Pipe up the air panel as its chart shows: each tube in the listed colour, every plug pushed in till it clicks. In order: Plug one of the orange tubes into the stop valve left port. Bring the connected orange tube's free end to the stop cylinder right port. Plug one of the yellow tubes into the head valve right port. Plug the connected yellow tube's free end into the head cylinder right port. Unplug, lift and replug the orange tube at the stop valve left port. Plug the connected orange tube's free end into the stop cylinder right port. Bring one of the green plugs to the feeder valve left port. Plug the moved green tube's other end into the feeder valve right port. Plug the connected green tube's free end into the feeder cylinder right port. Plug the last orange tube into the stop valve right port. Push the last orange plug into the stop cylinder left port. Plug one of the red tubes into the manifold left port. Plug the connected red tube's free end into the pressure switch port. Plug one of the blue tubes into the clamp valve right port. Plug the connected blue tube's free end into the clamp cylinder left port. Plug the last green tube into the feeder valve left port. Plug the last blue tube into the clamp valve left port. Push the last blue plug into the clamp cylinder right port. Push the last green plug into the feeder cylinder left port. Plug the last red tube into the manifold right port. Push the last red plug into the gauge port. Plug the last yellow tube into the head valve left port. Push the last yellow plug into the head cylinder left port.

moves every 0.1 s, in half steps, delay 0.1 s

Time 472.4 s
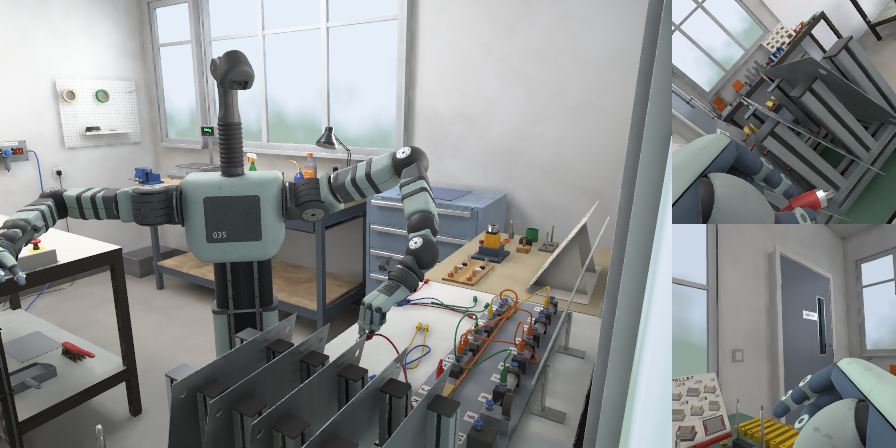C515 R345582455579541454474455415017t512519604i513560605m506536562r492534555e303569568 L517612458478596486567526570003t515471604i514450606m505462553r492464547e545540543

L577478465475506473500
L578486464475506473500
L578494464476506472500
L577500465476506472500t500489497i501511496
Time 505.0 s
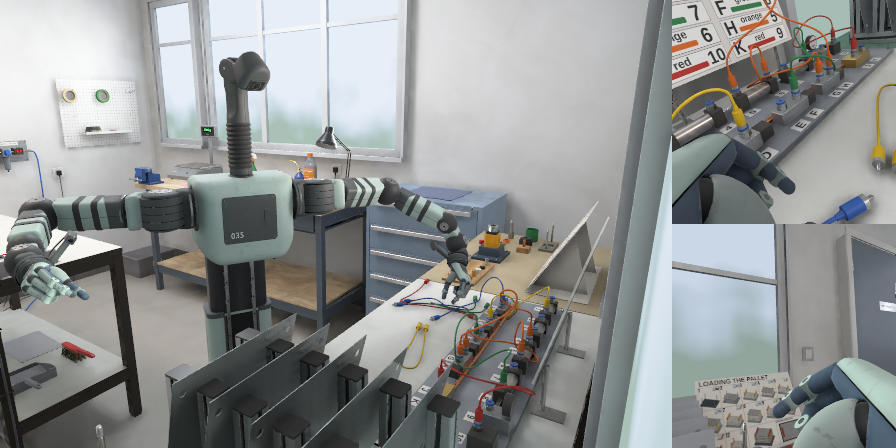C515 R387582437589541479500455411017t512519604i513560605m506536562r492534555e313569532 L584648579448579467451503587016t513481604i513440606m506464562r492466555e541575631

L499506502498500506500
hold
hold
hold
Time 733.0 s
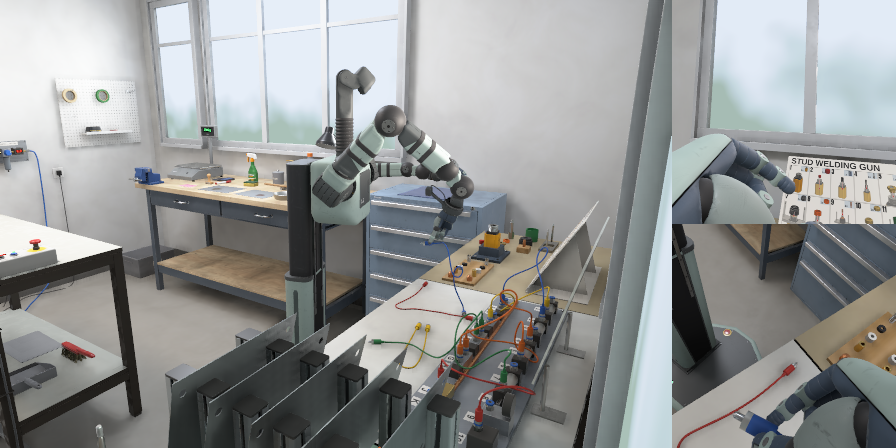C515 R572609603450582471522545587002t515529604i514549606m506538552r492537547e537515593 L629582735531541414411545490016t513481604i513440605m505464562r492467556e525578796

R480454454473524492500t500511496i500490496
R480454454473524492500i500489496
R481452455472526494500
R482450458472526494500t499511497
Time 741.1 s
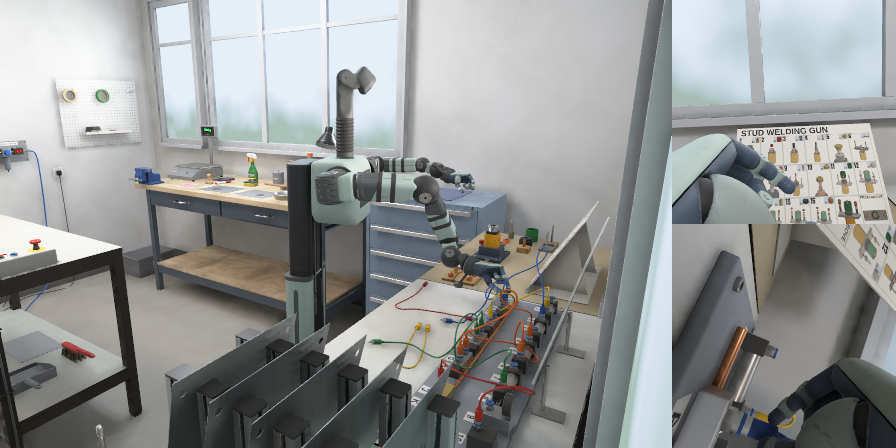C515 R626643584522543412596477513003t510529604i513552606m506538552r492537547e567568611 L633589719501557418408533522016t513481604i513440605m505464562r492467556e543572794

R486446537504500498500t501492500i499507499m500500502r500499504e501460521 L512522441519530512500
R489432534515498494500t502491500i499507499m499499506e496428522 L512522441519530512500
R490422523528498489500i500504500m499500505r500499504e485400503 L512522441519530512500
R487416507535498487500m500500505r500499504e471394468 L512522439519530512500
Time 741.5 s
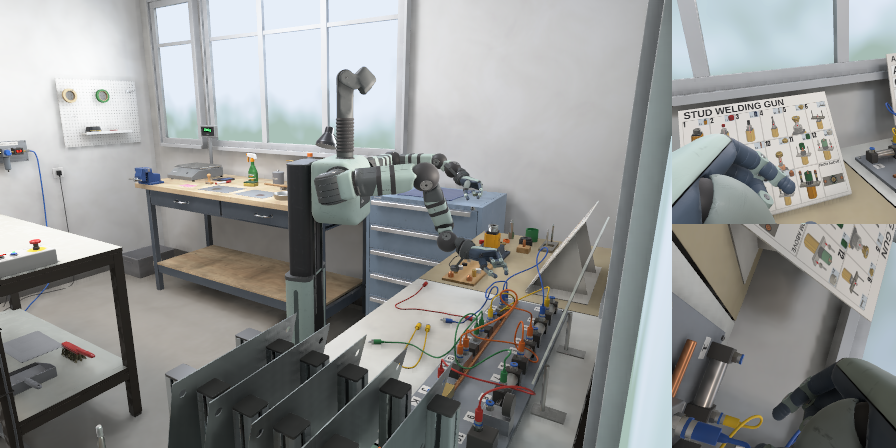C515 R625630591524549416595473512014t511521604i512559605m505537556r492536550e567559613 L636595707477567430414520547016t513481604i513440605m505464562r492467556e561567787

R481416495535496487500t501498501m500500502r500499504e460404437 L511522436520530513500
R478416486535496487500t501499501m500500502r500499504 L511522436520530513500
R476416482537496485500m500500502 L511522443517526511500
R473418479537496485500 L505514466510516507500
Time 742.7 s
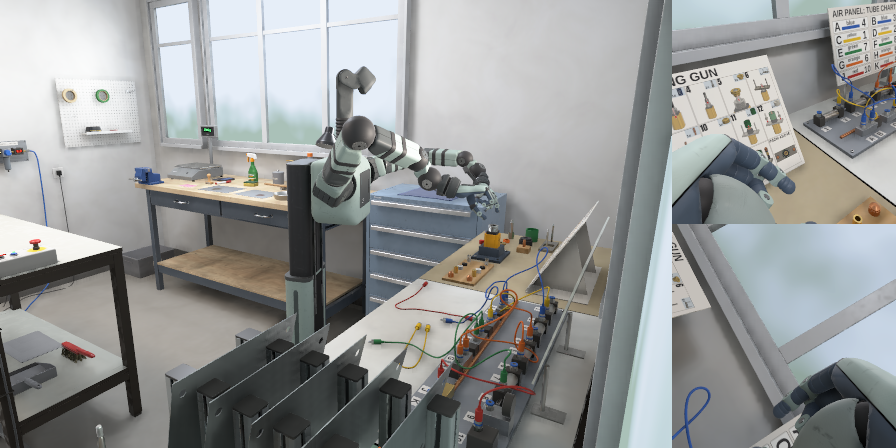C515 R609578581553583480581444483017t512519605i513560605m505537562r492534555e506524563 L639601692452573451429500570016t513481604i513440605m505464562r492467556e584558767

R457434467535494487500e407582437
R453442459535496487500e418602442
R448452453535498487500e425614453
R444470452534496488500e434618467 L498498499
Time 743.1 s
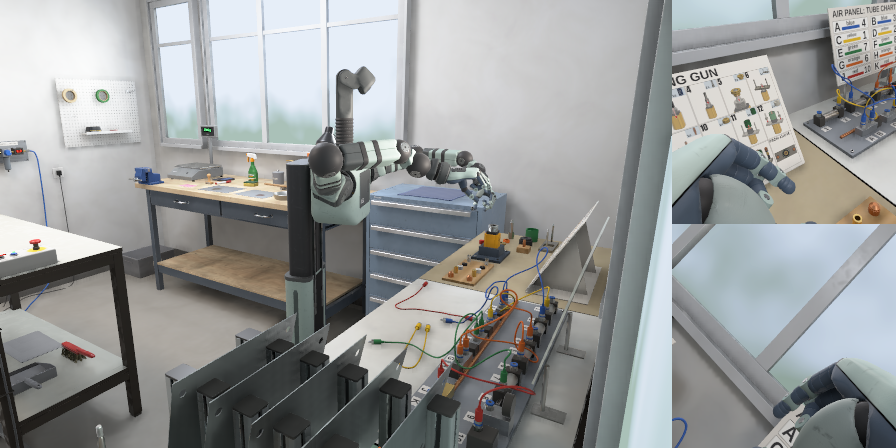C515 R599565574562579504576442470017t512519605i513560605m505537562r492534555e487545551 L639601692452573451429500570016t513481604i513440605m505464562r492467556e584558767

R439488451534496488500e439622481
R438504450534496488500e442628496
R436520451533496487500e443624509
R438536450535496487500e436614524
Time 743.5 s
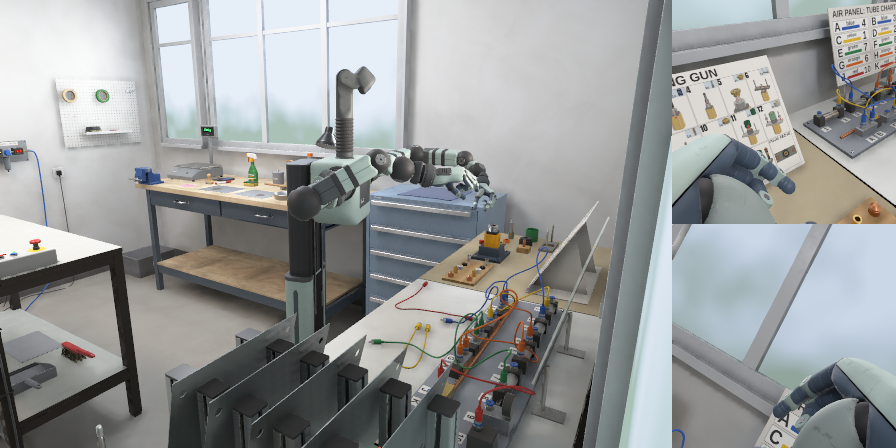C515 R587565564568569525572444458017t512519605i513560605m505537562r492534555e474573549 L639601692452573451429500570016t513481604i513440605m505464562r492467556e584558767

R439546451535498487500e442604536
R446550456535496487500e453598542
R451556462535496487500
R454558465533496487500
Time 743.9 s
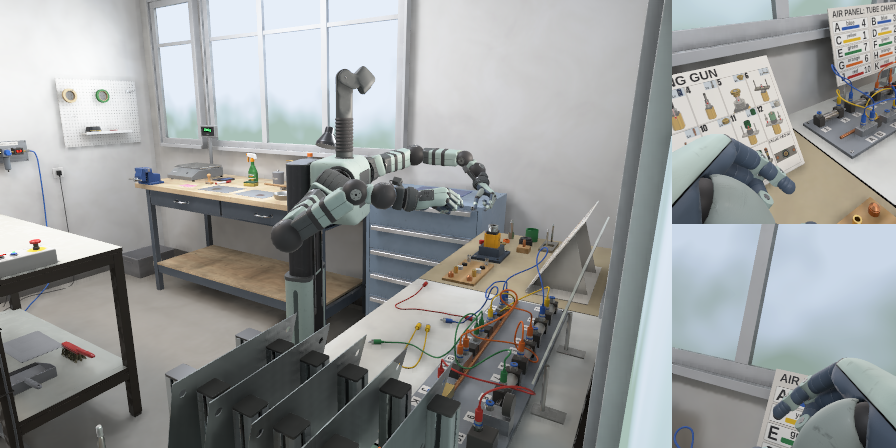C515 R576574556573554542568449447017t512519605i513560605m505537562r492534555e464590556 L639601692452573451429500570016t513481604i513440605m505464562r492467556e584558767

R460552470528496489500
R478530483518498493500
R492510497
hold
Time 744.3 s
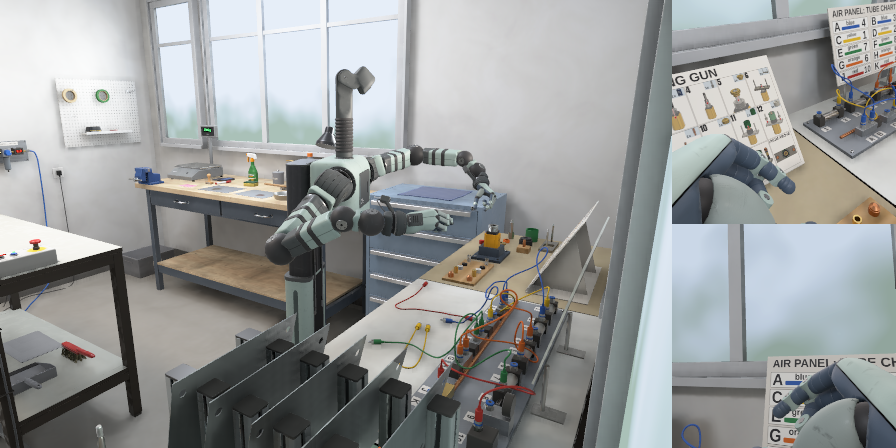C515 R570582551575541551566455440017t512519605i513560605m505537562r492534555e459602565 L639601692452573451429500570016t513481604i513440605m505464562r492467556e584558767

R499498502
hold
hold
R498498503 L496500502
hold
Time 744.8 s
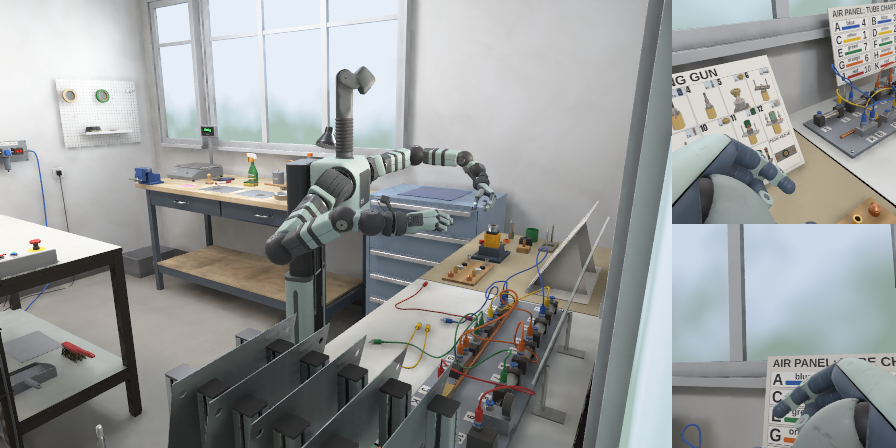C515 R570582551575541551566455440017t512519605i513560605m505537562r492534555e459602565 L639601692452573451429500570016t513481604i513440605m505464562r492467556e584558767

hold
hold
B500500498
B500499490
B500497479
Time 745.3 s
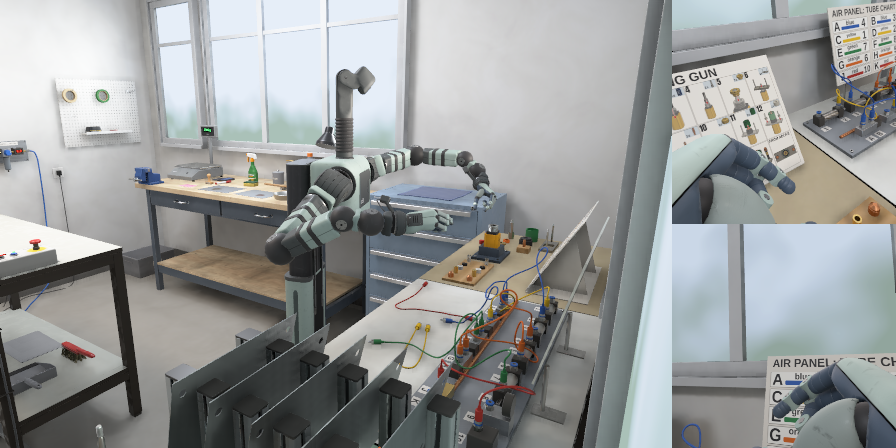C515 R569582550576541550565455439017t512519605i513560605m505537562r492534555e457602565 L639601690451573452430500571016t513481604i513440605m505464562r492467556e585558766

B501496469
B501495459
B501494450
R497498500 L497498500 B501493442
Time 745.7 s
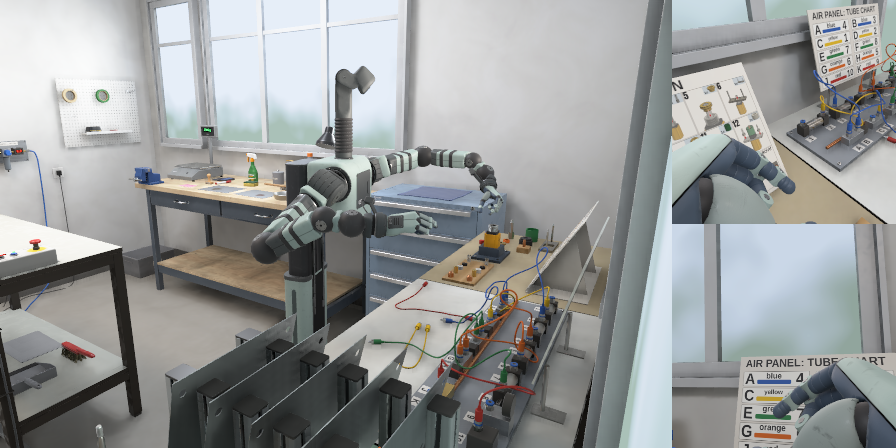C515 R556582541580541543559455433017t512519605i513560605m505537562r492534555e448602567 L639601674447573457437500578016t513481604i513440605m505464562r492467556e592558757

B501492435
B500492429
B500491425
B501491423
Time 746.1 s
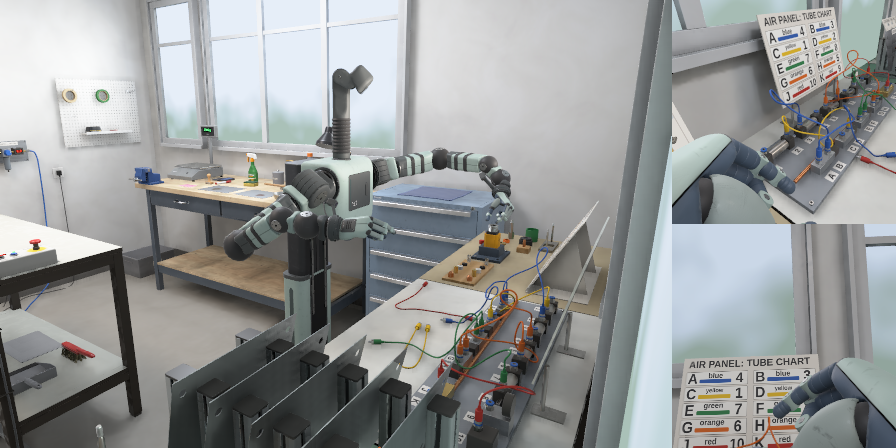C515 R526582528587541526544455422017t512519605i513560605m505537562r492534555e427602574 L635601641439573469454500589016t513481604i513440605m505464562r492467556e604558733

B501490422
B501490422
B501491423
B501492426
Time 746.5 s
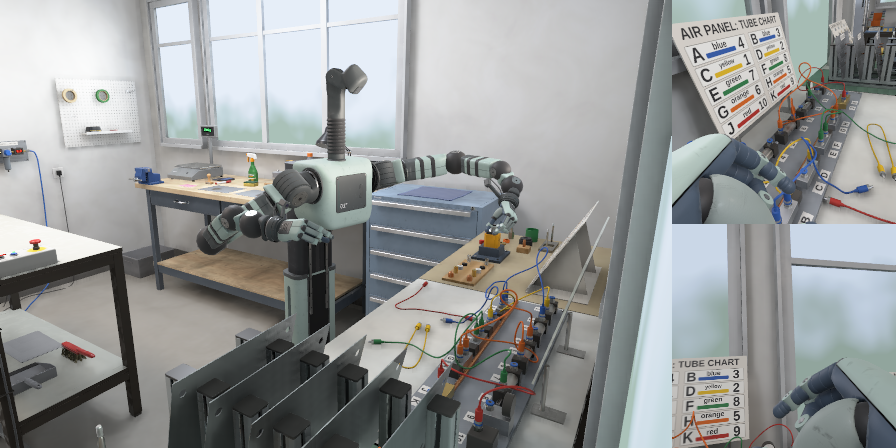C515 R489582521591541504524455414017t512519605i513560605m505537562r492534555e403602589 L621601604434573484476500597016t513481604i513440605m505464562r492467556e613558701

B500492431
B500492438
B501493445
B501494454
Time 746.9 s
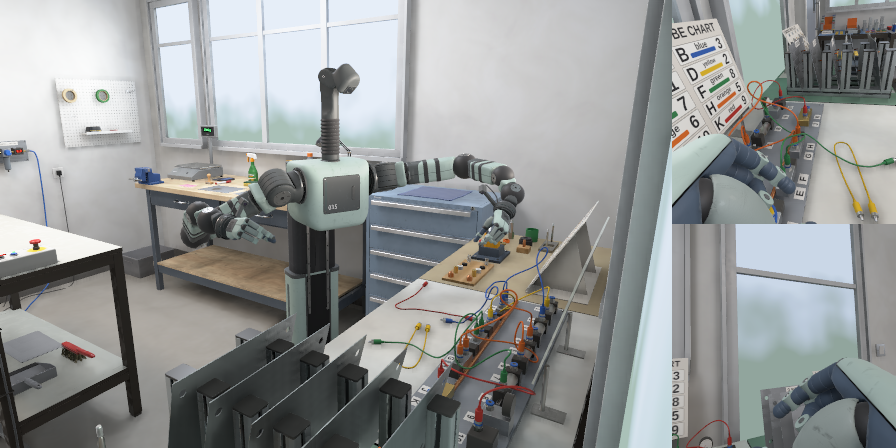C515 R456582522590541486507455411017t512519605i513560605m505537562r492534555e386602606 L602601577432573498497500600016t513481604i513440605m505464562r492467556e615558672

B501496463
B500497473
B500498483
hold
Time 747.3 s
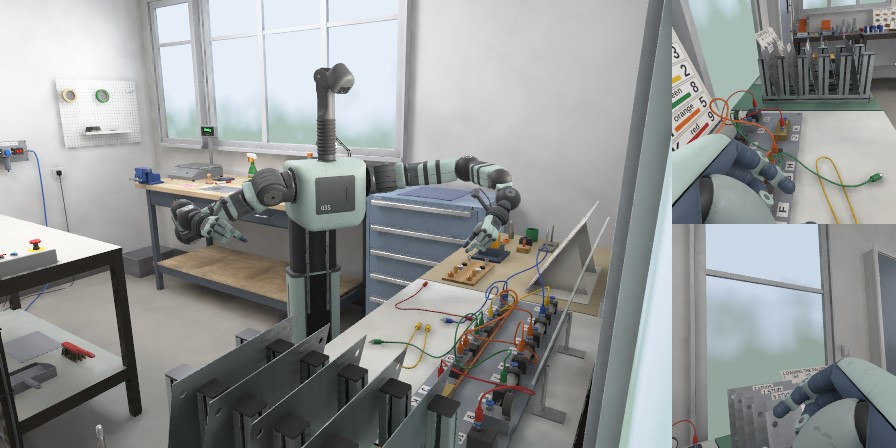C515 R440582524588541476497455411017t512519605i513560605m505537562r492534555e378602617 L591601564432573505507500600016t513481604i513440605m505464562r492467556e613558656

hold
hold
hold
hold
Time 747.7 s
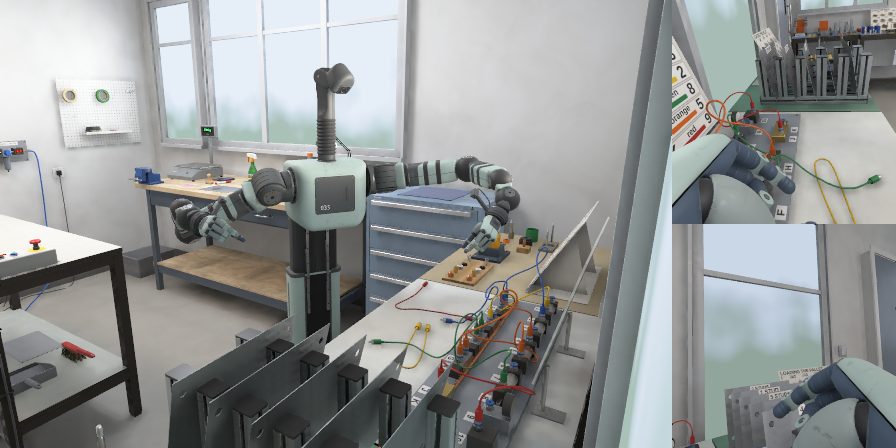C515 R439582525588541476497455411017t512519605i513560605m505537562r492534555e377602619 L591601564432573505507500600016t513481604i513440605m505464562r492467556e613558654

hold
L505526506500498500500
L512556511500496500500
L510578510
L504590505
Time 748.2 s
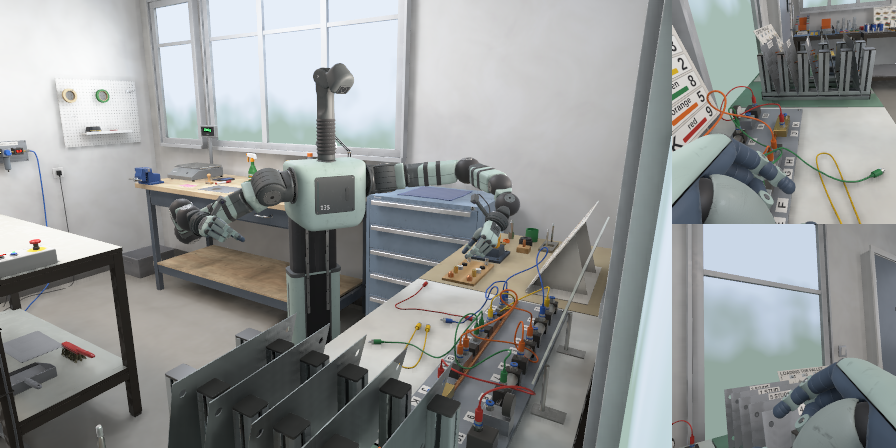C515 R439582525588541476497455411017t512519605i513560605m505537562r492534555e377602618 L592607565432573504506500600016t513481604i513440605m505464562r492467556e613561655

L499598502
L497596500
L498592503
L499582504
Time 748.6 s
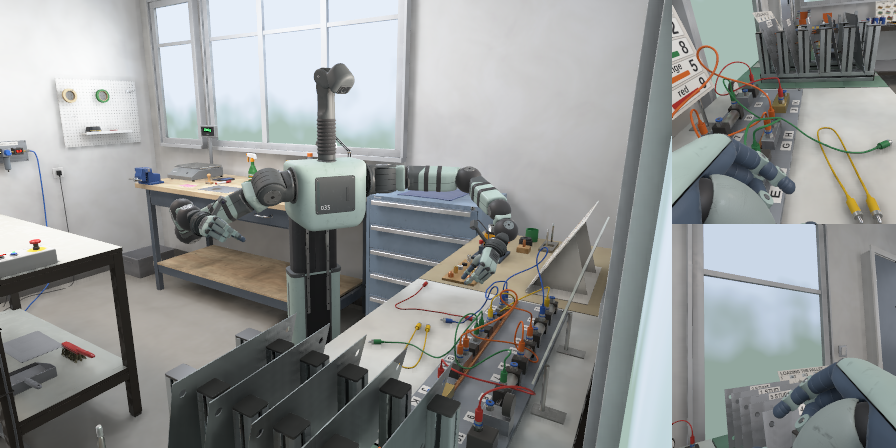C515 R439582525588541476497455411017t512519605i513560605m505537562r492534555e377602618 L593630565432573504506499600016t513481604i513440605m505464562r492467556e613571651

L500564503
L499546502
L498524503
hold
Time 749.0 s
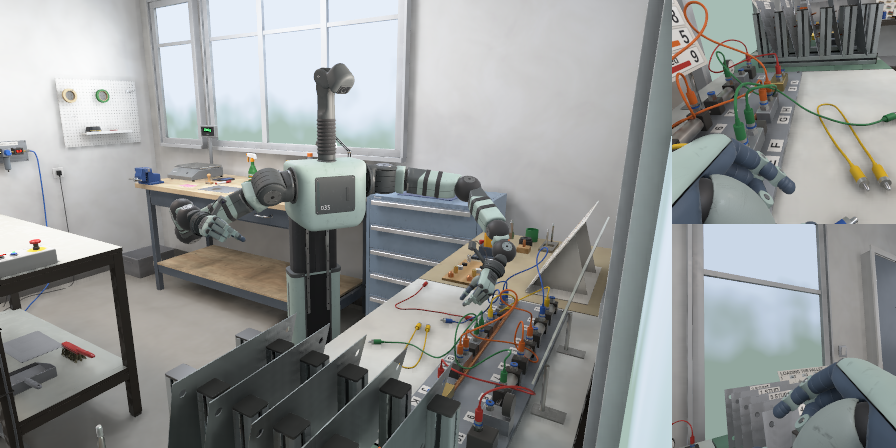C515 R439582525588541476497455411017t512519605i513560605m505537562r492534555e377602618 L593643565432573504506500600016t513481604i513440605m505464562r492467556e612575649

hold
hold
hold
hold
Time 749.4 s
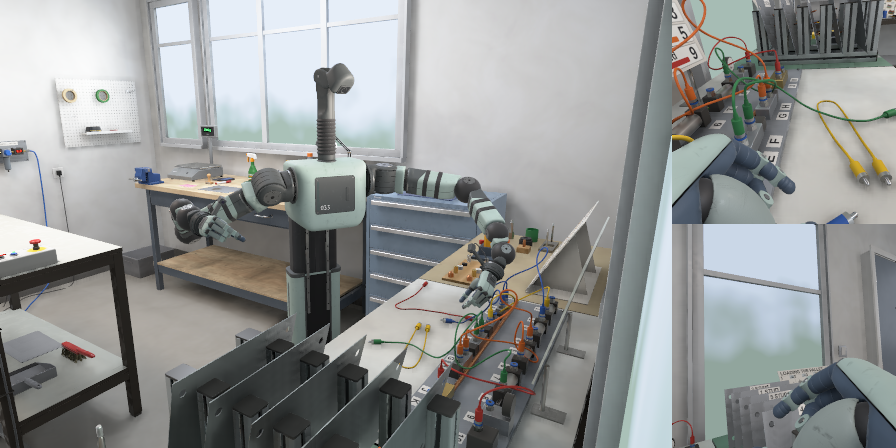C515 R439582525588541476497455411017t512519605i513560605m505537562r492534555e377602618 L592644565432573504506500600016t513481604i513440605m505464562r492467556e612576649

L500498500
hold
hold
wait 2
L480506503498498496500
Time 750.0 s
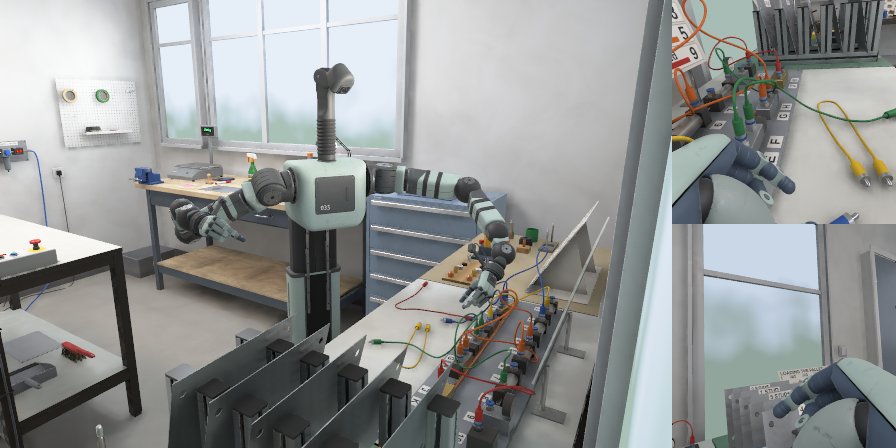C515 R439582525588541476497455411017t512519605i513560605m505537562r492534555e377602618 L592644565432573504506500600016t513481604i513440605m505464562r492467556e612576648

L462516501498496493500e500512513
L460528502499494492500
L470538503499494492500
L480546503500494493500
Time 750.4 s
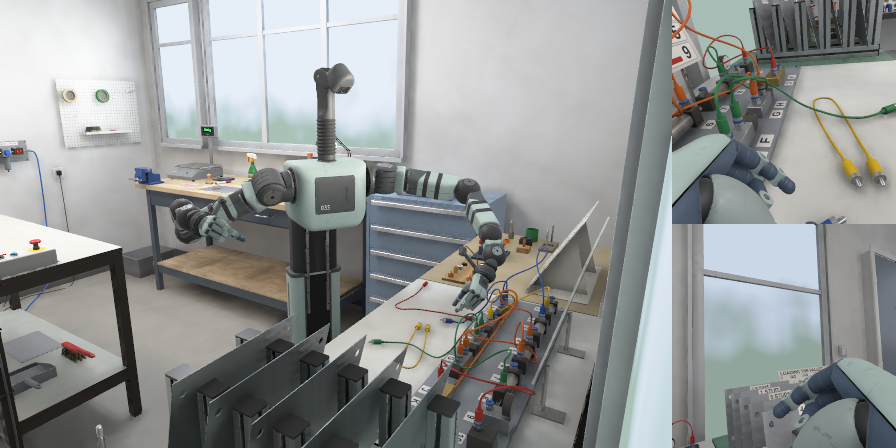C515 R439582525588541476497455411017t512519605i513560605m505537562r492534555e377602618 L587647565435576502503500600016t513481604i513440605m505464562r492467556e612578650

L488546503500494493500
L493536502
L496522502
L499510502
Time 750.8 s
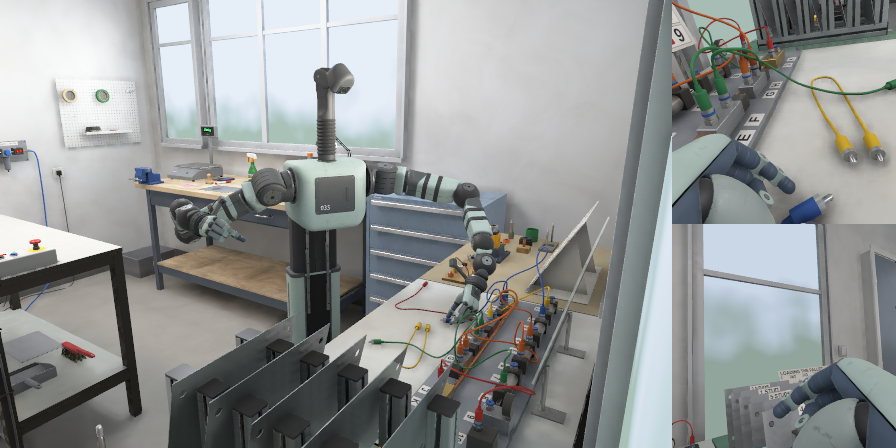C515 R439582525588541476497455411017t512519605i513560605m505537562r492534555e377602618 L584657565439579500500500600016t513481604i513440605m505464562r492467556e611581649

hold
Lt499500500
hold
Li499501500
L502506507t499496500i500504500
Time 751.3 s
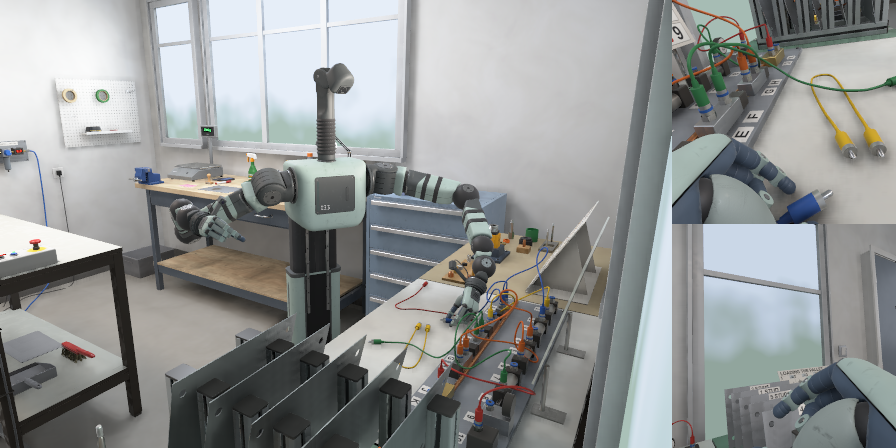C515 R439582525588541476497455411017t512519605i513560605m505537562r492534555e377602618 L583658564439579499500500600016t514481604i513441605m505464562r492467556e611582648

L504510508
Li500505500
Lt498496500i499505500
L501510508t498496500i499506500
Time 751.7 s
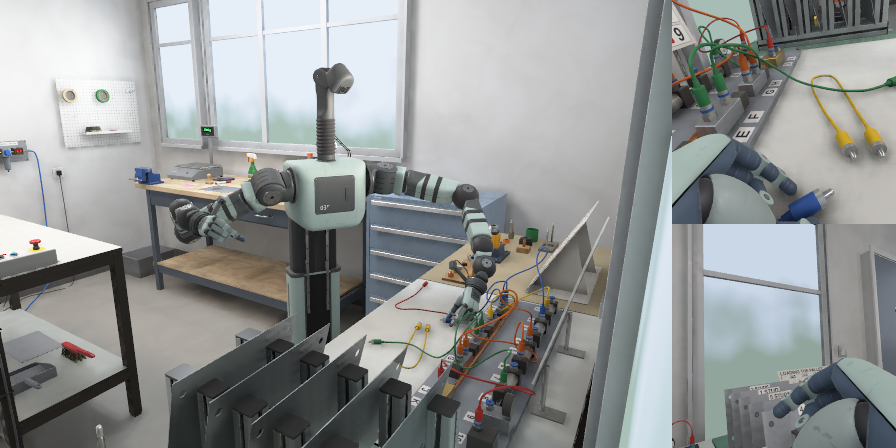C515 R439582525588541476497455411017t512519605i513560605m505537562r492534555e377602618 L584658565439579499500501600013t514478604i514442606m505464562r492467556e611582649

Lt498496500i499507499
Lt499496500i500508499
Lt499496500i501509499
Lt498495500
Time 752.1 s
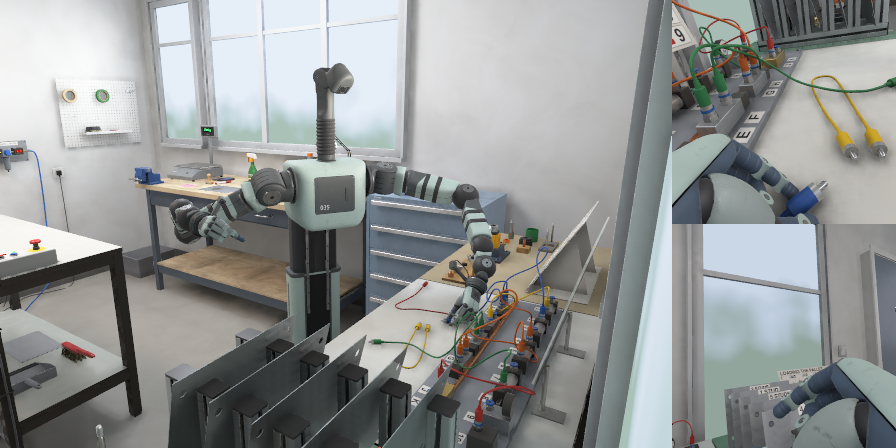C515 R439582525588541476497455411017t512519605i513560605m505537562r492534555e377602618 L584658565439579499500501600006t514475605i513448606m505464562r492467556e611582649

Lt498495500i500506500
Lt498496498i500505498
Lt499490496i501512495m500500498r500500498
Lt500483493i503517492m500500497
